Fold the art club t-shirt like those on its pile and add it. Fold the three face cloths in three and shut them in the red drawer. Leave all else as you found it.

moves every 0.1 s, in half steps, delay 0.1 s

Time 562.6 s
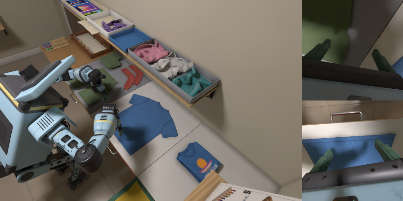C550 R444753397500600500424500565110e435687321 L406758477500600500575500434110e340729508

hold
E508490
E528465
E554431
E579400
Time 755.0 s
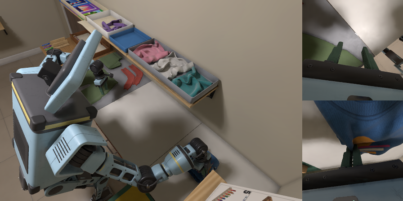C550 R580752326531589468572500569004e496722310 L417742474511598487472490405050e337685501

R492472498
R492470496
R492472496
R492472498
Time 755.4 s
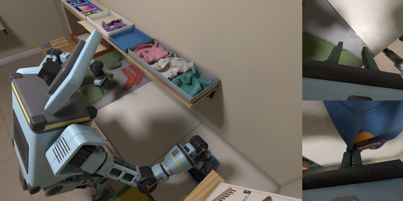C550 R579746326531589468572500569004e497721309 L417742474511598487472490405050e337685501

R490472498
R492472496
R492478496
R494484498
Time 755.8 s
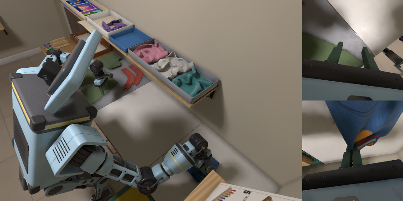C550 R577739325531589468572499569004e497720308 L417742474511598487472490405050e337685501

hold
hold
R500500498
hold
hold
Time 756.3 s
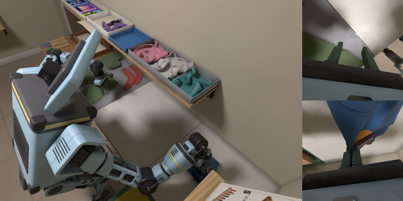C550 R576738325531589468572500569004e498720308 L417742474511598487472490405050e337685501

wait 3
R498510506
R496520510
R497528512
R497532512
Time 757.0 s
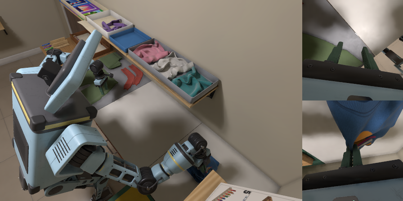C550 R576741326531589468573500569004e497721308 L417742474511598487472490405050e337685501

R495536512
R494536510
R494536508
R496534508
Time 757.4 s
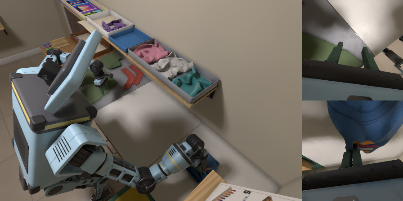C550 R574749328531589468573500569004e494725309 L417742474511598487472490405050e337685501

R496532508
R496524506
R498514502
hold
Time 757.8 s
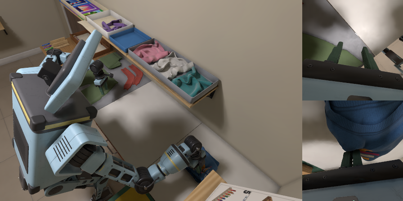C550 R574754330531589468572500569004e493726310 L417742474511598487472490405050e337685501

hold
hold
R498502498500500502515
R496502496500500502524
R494500494
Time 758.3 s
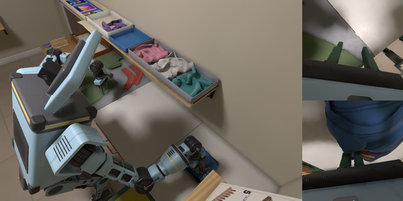C550 R573755329530590468572500569023e493727310 L417742474511598487472490405050e337685501

R492496492500500500517
R492488492
R492480496500502500504
R492468502
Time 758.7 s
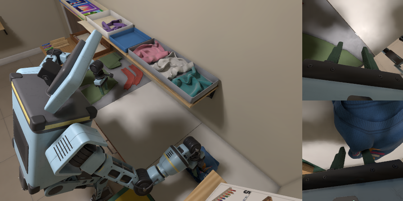C550 R572753328530590468573500569044e492727308 L417742474511598487472490405050e337685501

R492456508500500500500e512486497
R487448521
R479452531
R485472523
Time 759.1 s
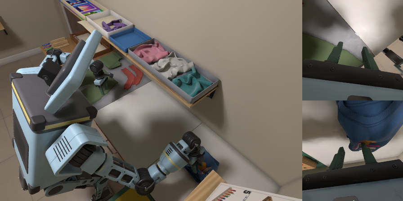C550 R569743331530590468573500569044e494725308 L417742474511598487472490405050e337685501

hold
R500500500
hold
R498498504e504494492
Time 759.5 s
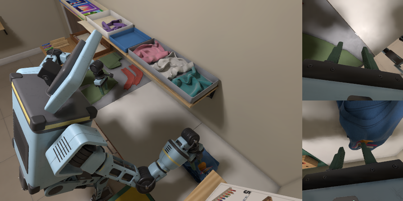C550 R568741333530590468573500569044e495724310 L417742474511598487472490405050e337685501

R489490515504498502500e516466459
R475484525508494506500e521450443
R463484530512494509500e516456451
R456490538517492511500e510468465
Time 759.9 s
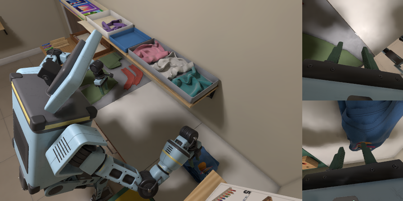C550 R564739337529592472571500570044e497718303 L417742474511598487472490405050e337685501

R456492542517492511500e505482480
R458498544517490511500e502492490
R462510546518490509500e497494486
R464520544520490507500e497492476
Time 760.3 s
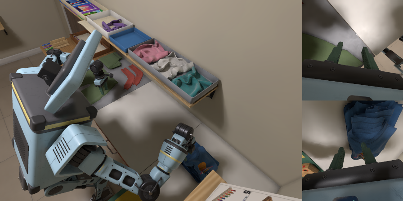C550 R555738346523596485566496575044e499714298 L417742474511598486472490405050e337685501

R470528537518490507500e495492474
R475530529514492505500e495494480
R487516519508494502500e497496488
hold
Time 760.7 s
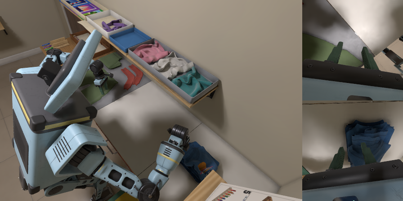C550 R549743353520598497562490578044e498712294 L417742474511598487472490405050e337685501

R500500500
hold
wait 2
R506502502500506504500
R512504503498512506500e511490516
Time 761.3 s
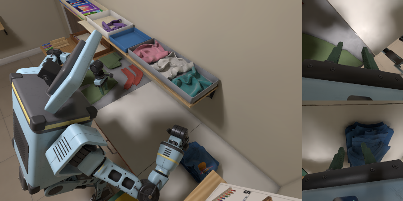C550 R549743354520598498561489578044e498712293 L417742474511598487472490405050e337685501

R512508503494516508500e515484517
R512512503494520508500e517482519
R510520504494520508500e515488519
R508524502496520508500e509496520
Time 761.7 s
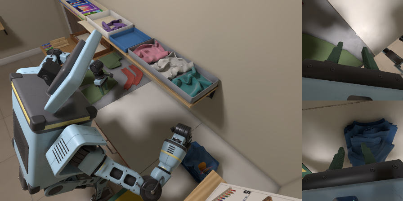C550 R551745354514599493570495571044e501710297 L417742474511598487472490405050e337685501

R504532500496514506500
R502538500498506502500
R502542500
R504536500
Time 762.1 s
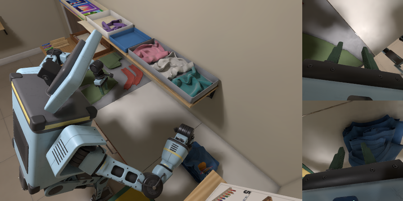C550 R552753354508599489577500563044e501711300 L417742474511598487472490405050e337685501

R502524500
hold
hold
hold
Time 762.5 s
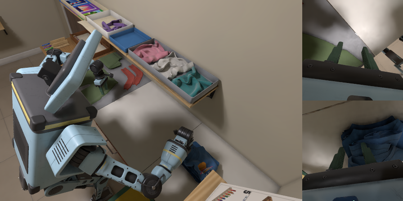C550 R553757354509599489577500564044e500712300 L417742474511598487472490405050e337685501

hold
R500502500
hold
R500502500
R500502500
R500504500
